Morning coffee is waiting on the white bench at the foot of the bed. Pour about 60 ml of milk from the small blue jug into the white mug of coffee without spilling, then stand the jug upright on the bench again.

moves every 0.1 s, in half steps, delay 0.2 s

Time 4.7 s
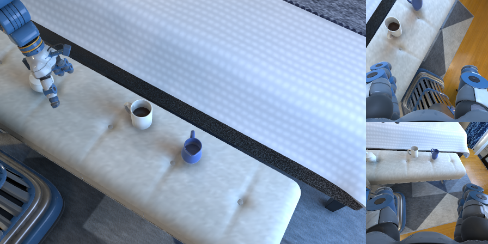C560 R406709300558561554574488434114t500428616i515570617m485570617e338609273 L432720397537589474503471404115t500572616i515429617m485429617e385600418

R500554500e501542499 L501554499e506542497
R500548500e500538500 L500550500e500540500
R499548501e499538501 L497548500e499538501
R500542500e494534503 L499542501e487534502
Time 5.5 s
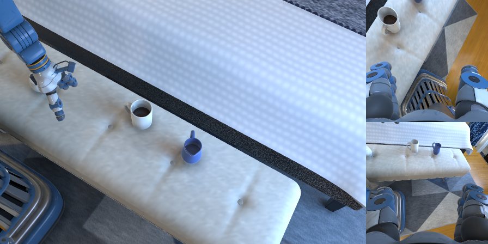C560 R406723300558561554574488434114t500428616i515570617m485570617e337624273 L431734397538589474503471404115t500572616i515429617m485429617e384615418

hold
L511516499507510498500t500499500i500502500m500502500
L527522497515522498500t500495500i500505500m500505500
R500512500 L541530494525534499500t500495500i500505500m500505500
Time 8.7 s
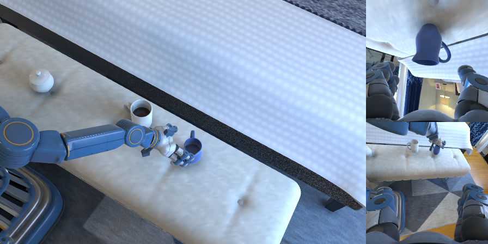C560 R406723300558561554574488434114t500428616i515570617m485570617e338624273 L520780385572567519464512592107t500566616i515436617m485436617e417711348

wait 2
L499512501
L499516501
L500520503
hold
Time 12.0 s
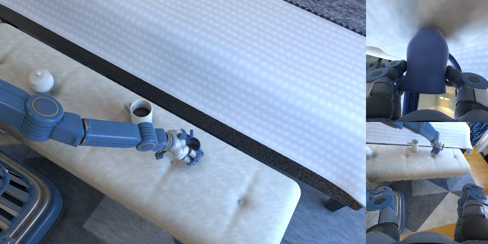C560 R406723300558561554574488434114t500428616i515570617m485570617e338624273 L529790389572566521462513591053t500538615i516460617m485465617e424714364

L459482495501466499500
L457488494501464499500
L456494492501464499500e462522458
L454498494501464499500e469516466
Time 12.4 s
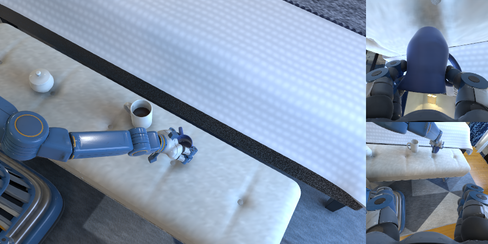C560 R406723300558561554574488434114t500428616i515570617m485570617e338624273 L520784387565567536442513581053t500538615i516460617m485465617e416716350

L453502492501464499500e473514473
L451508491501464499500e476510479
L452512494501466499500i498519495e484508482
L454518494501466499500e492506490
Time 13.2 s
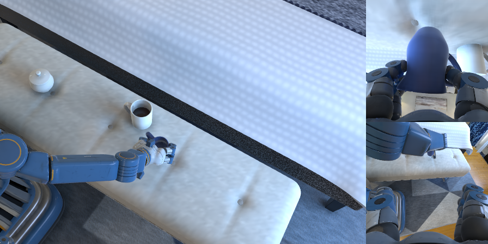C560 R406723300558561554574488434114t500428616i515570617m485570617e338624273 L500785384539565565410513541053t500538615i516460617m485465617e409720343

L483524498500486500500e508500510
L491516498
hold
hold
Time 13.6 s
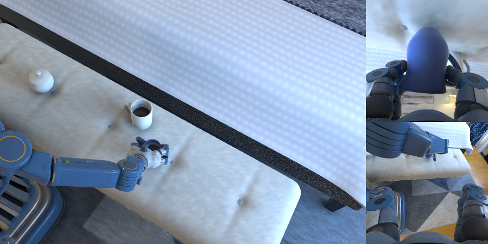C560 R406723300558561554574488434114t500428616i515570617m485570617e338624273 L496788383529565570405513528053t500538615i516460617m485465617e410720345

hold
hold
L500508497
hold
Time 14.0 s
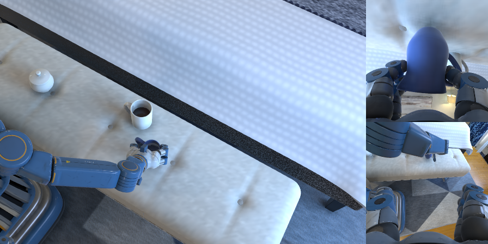C560 R406723300558561554574488434114t500428616i515570617m485570617e338624273 L496788383529565570405513528053t500538615i516460617m485465617e410720345

hold
Li497519494m501511496
hold
hold
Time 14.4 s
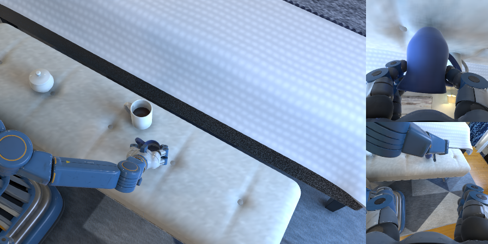C560 R406723300558561554574488434114t500428616i515570617m485570617e338624273 L496788383529565570405513528053t500538615i516460617m485465617e410720345

L497514500496498502500
L492520500492498503500
L489524501490496505500
L490526499489496503500e511484502
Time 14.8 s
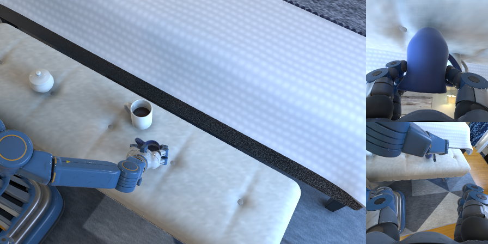C560 R406723300558561554574488434114t500428616i515570617m485570617e338624273 L495789383528567569404512527053t500538615i516460617m485465616e410720345

L493528499492498503500e512488505
L496528499494500503500e509498508
L497522500e506502505
hold
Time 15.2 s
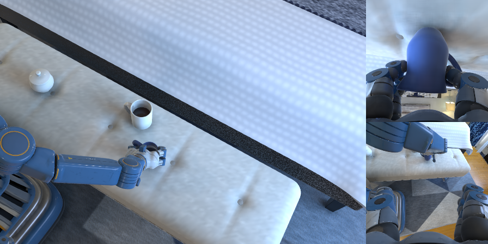C560 R406723300558561554574488434114t500428616i515570617m485570617e338624273 L493793383524572565404511524053t500538615i515460617m485465616e412718346

hold
L500502500
Li498519495m503511497
hold
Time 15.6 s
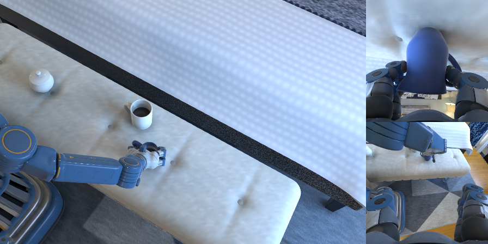C560 R406723300558561554574488434114t500428616i515570617m485570617e338624273 L493793383524573564404511524053t500538615i515460617m484465616e413717346

L500508500
Lt500484496i498516496m502509498
Lt500493499i499507499m501504499
Lt500501500i499500500m499500500
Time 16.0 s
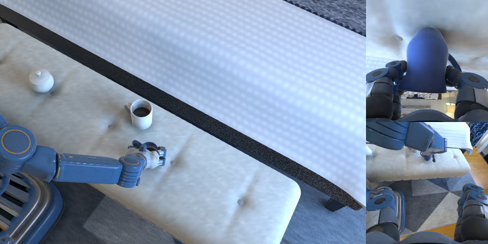C560 R406723300558561554574488434114t500428616i515570617m485570617e337624273 L494793383524573564404511524053t500538615i515460617m485465616e413717346

Li500499500m500499500
Lt500501500i500498500m500498500
Lt500501500i500498500m500498500
Lt500504500i499496500m500495500
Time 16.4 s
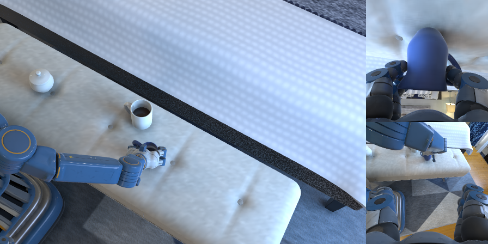C560 R406723300558561554574488434114t500428616i515570617m485570617e337624273 L494793383524573564404511524057t500541616i516459617m485464617e413717346

Lt500511500i499490500m500487500
Lt500516500i500486500m500479500
Lt500515500i500486500m500479499
Li500491500m500488500
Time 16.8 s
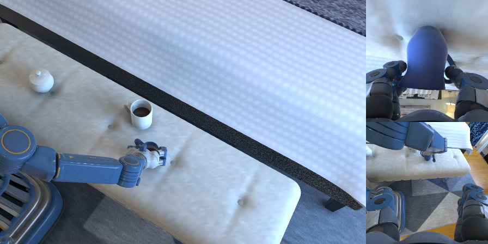C560 R406723300558561554574488434114t500428616i515570617m485570617e338624273 L494792383524573564404511524070t500547616i515453617m485456617e413717346

Lm500496500
hold
hold
hold
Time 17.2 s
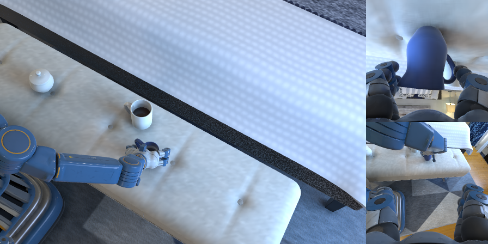C560 R406723300558561554574488434114t500428616i515570617m485570617e338624273 L494792383524573564404511524094t500559616i515442618m485441617e413717346

hold
hold
hold
hold
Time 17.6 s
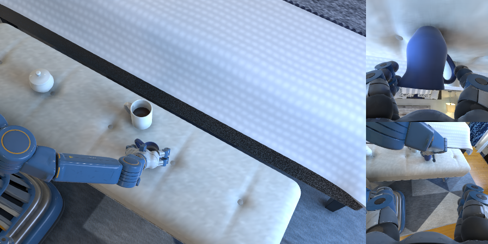C560 R406723300558561554574488434114t500428616i515570617m485570617e337624273 L494792383524573564404511524095t500559616i515442618m485441617e413717346

L495502493500502500500
L492490482500506503500e493472475
L490468472499514504500
L487450467500522506500
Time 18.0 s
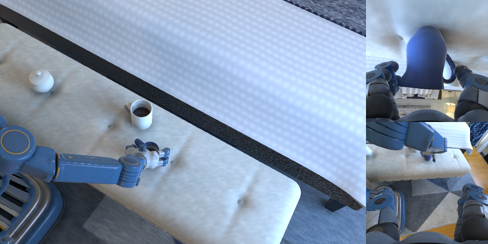C560 R406723300558561554574488434114t500428616i515570617m485570617e337624273 L493791382525573564404511525095t500559616i515442618m485441617e412714343

L492458476501534511500
L500482494501544514500
L503500506499548516500
L502502507499550516500
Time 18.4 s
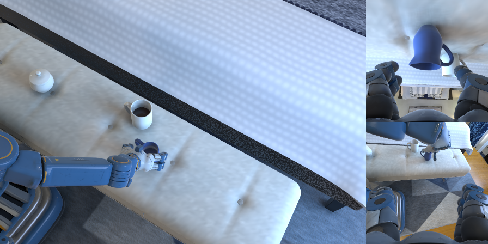C560 R406723300558561554574488434114t500428616i515570617m485570617e337624273 L491780377533575557411504546095t500559616i515442618m485441617e408700334

L502502507499550516500
L505502507499550516500
L505502507499552516500
L503502508499552516500
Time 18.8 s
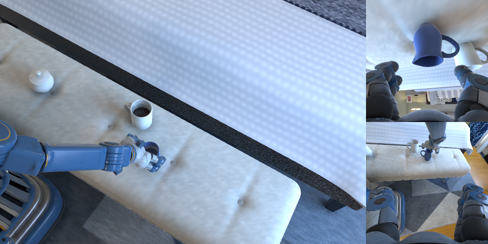C560 R406723300558561554574488434114t500428616i515570617m485570617e337624273 L492779378543580542435495576095t500559616i515442618m485441617e414684339

L505502507499550516500
L505502507499550516500
L505502507499550516500
L505502507499550516500
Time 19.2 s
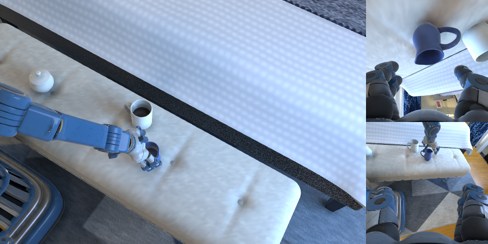C560 R406723300558561554574488434114t500428616i515570617m485570617e337624273 L493777379547585524471489595095t500559616i515442618m485441617e423669356

L505502507499550516500
L505502507499550516500
L505502507498552517500
L505502507498550517500
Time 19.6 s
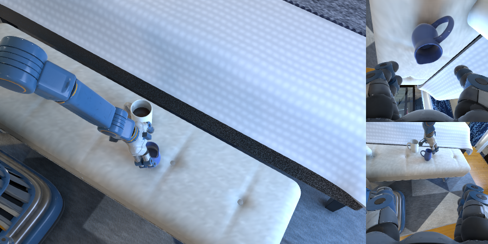C560 R406723300558561554574488434114t500428616i515570617m485570617e337624273 L494775381542591507511488599095t500559616i515442618m485441617e429662378

L505502510498546514500
L505504507499544513500
L503504506499534510500
L502508504499522507500
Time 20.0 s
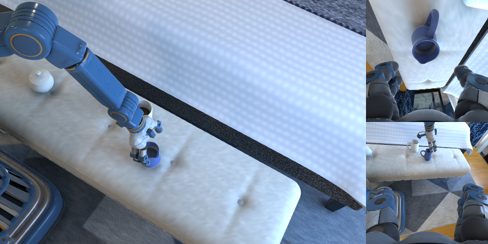C560 R406723300558561554574488434114t500428616i515570617m485570617e337624273 L495773382531595492548492587095t500559616i515442618m485441617e430664399

L500510503499512504500
hold
L499510499
hold
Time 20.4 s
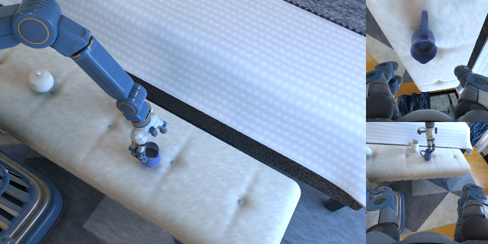C560 R406723300558561554574488434114t500428616i515570617m485570617e337624273 L496773383525596488561494579095t500559616i515442618m485441617e431666404

L500512500t500498500i500501500m500502500
L496524502500498500500t500493500i500507500m500508500
L493538502499496501500t500488500i500511500m500512500
L490552502499492501500t500488500i500511500m500512500
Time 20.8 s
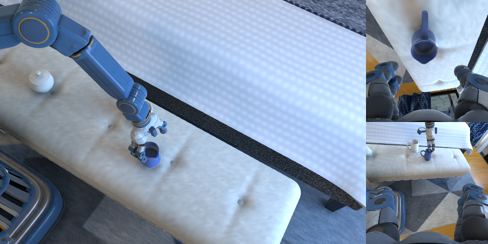C560 R406723300558561554574488434114t500428616i515570617m485570617e337624273 L496773383525596488561495579093t500558616i515442618m485442617e431666403

L490564502497492500500t500488500i500511500m500512500
L493564502497494500500t500488500i500512500m500512500
L499560501t500488500i500512500m500512500
L501550499t500495500i500512500m500511500
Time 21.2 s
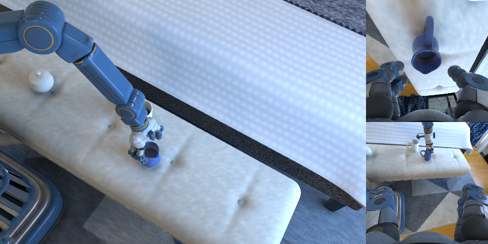C560 R406723300558561554574488434114t500428616i515570617m485570617e337624273 L494783383525596487557496582067t500545616i515455618m485456617e432674403

L501542496t500501500i500505500m500505500
L501530499t500498499i500501499m500501499
Lt500488497i500505498m500504499
Lt500481494i500512497m500511497
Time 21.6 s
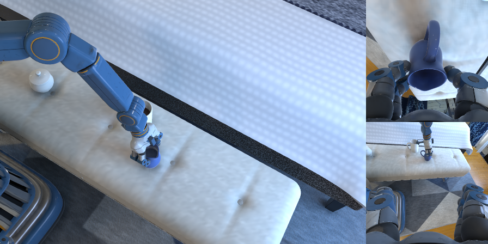C560 R406723300558561554574488434114t500428616i515570617m485570617e337624273 L494791383525596487556497583054t500541616i515464618m484465617e433681402

Lt500479493i500516496m500514496
Lt500482494
Li499516495
Lt500484495i499516496
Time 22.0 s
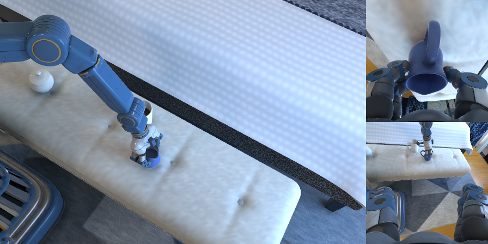C560 R406723300558561554574488434114t500428616i515570617m485570617e337624273 L494791383525596487556497583049t500536615i516463617m484465617e433681403

Li499515496m501513496
hold
Lt500485495m501512496
hold
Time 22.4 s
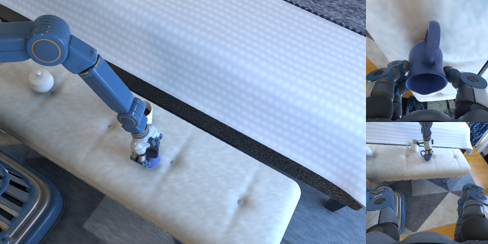C560 R406723300558561554574488434114t500428616i515570617m485570617e337624273 L494791383525596487556497583050t500536615i516463617m484465617e433681403

L499496501i499514496
L499476504
L499450513e493446505
L497432524500504500500
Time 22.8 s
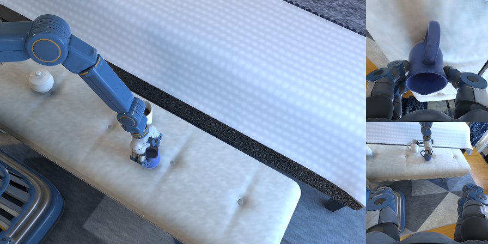C560 R406723300558561554574488434114t500428616i515570617m485570617e337624273 L494790383524596487556497583050t500536615i516463617m484465617e433678403

L495426544500512500500
L492430563500520500500
L490442577500526500500
L489454584500530500500
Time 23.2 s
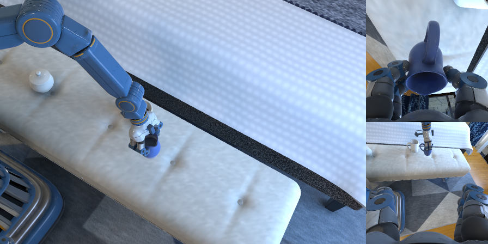C560 R406723300558561554574488434114t500428616i515570617m485570617e337624273 L493773391524596486561496579050t500536615i516463617m484465617e428664412

L488466591500530500500
L488474594500530500500
L486484593506528505500
L488492588515526508500
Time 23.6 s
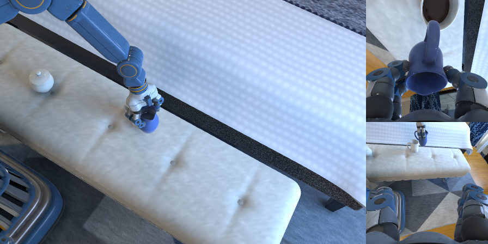C560 R406723300558561554574488434114t500428616i515570617m485570617e337624273 L491762410520596481577496564050t500536615i516463617m484465617e421660430

L490500577520524507500
L489504569525522509500
L490508559527520509500
L493512553529518507500i498514496
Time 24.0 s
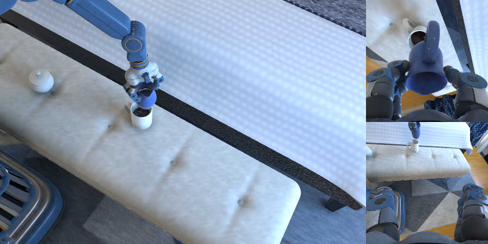C560 R406723300558561554574488434114t500428616i515570617m485570617e337624273 L488759429512599489588494546049t500536615i516463617m484465617e419661433

L492516547530518506500
L492518544530518506500
L492520539530518506500
L493522534531518504500
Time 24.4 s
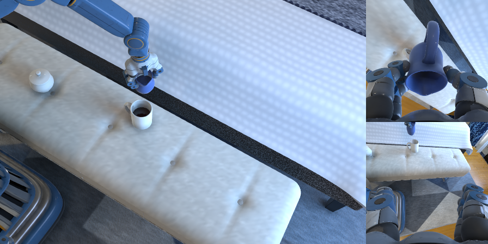C560 R406723300558561554574488434114t500428616i515570617m485570617e337624273 L487760440506599510595491531049t500536615i515463617m484466617e421661429

L493528526533516503500
L492532517533510503500m503512497
L495534506533506503500
L495536493531504501500
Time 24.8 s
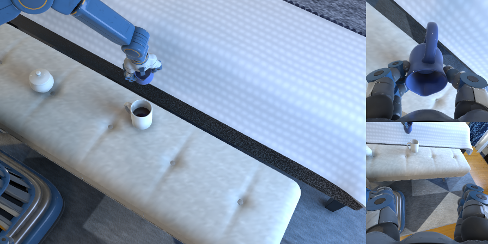C560 R406723300558561554574488434114t500428616i515570617m485570617e337624273 L485764447506594532598488516049t500536615i515464617m483466617e425662422

L496534483523502499500
L499532477513500498500
L499524483
L498514493
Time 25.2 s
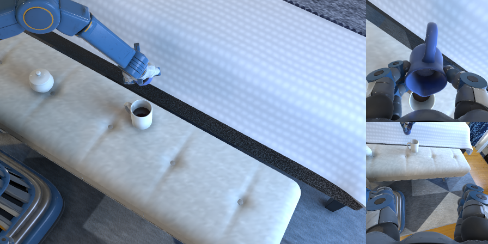C560 R406723300558561554574488434114t500428616i515570617m485570617e337624273 L485769445507587549598486511049t500536615i515464617m484465617e429667412

L499510499501500501500
Lt500486496i498512497
hold
hold
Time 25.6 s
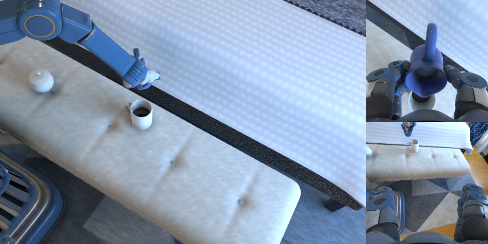C560 R406723300558561554574488434114t500428616i515570617m485570617e337624273 L484771444507586551598486511049t500536615i515464617m484465617e430668411

L499506499506498500500
L500506497511498499500m504511497
L500510492517498502500
L499514486523498502500t500487496
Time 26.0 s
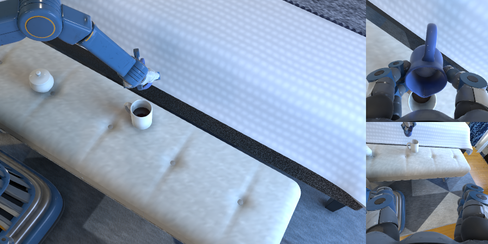C560 R406723300558561554574488434114t500428616i515570617m485570617e337624273 L484771444506585553598485511049t500536616i515464617m484465617e430668409

L500520482527496503500
L502522477530494506500
L502522474530496506500i497511497
L500520476529496504500
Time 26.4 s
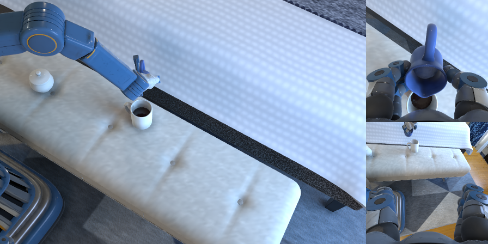C560 R406723300558561554574488434114t500428616i515570617m485570617e337624273 L485772441503574567598486511049t500536615i515464618m484465617e433676398

L499516483524498503500
L501514490520500502500
L500512494518500500500
L498512496518500500500
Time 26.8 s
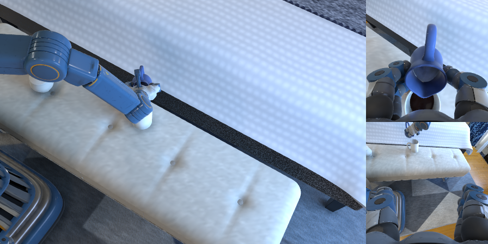C560 R406723300558561554574488434114t500428616i515570617m485570617e337624273 L485775436499560580598486511049t500536615i515464618m484465617e434686390

L500512494516500501500
L500510494516500501500
L500508497516500501500
L500508497516500501500
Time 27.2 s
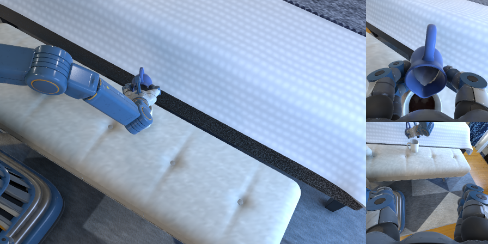C560 R406723300558561554574488434114t500428616i515570617m485570617e337624273 L485775435499549587598485509049t500536615i515464618m484465617e434693386

L498508496516500501500
L498508496514500499500m505511497
L500506497514500499500
L498506496513500501500
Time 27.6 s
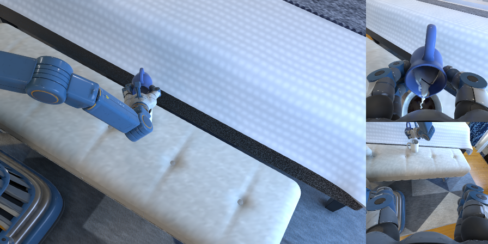C560 R406723300558561554574488434114t500428616i515570617m485570617e337624273 L485775434499539592599485508049t500536615i515464618m484465617e433699383

L500506494511500499500
L500508497511500499500
L500508497511500499500
L500508497510500501500
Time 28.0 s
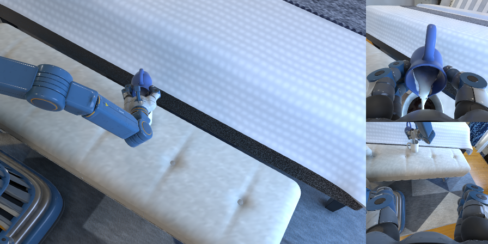C560 R406723300558561554574488434114t500428616i515570617m485570617e337624273 L485775433499531595598484506049t500536615i515464618m484465617e432704382

L500506497510500501500
L499506499510500501500
L499508499508500500500
L499508499508500500500
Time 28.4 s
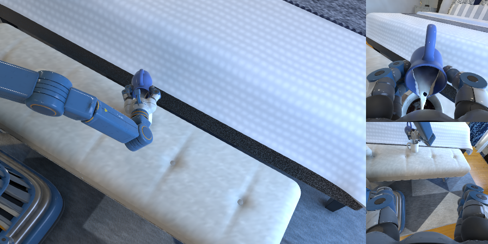C560 R406723300558561554574488434114t500428616i515570617m485570617e337624273 L485774433499524597599484505049t500536615i515464618m484465617e430709381

hold
hold
hold
Lt500488497m506511497
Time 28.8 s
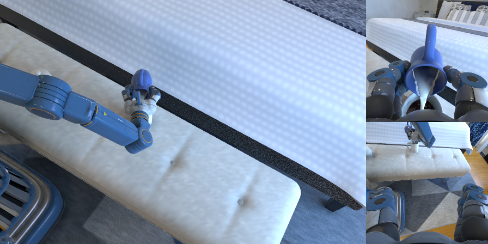C560 R406723300558561554574488434114t500428616i515570617m485570617e337624273 L485774432499520598599484505049t500536615i515464618m484465617e430711381

hold
hold
hold
hold
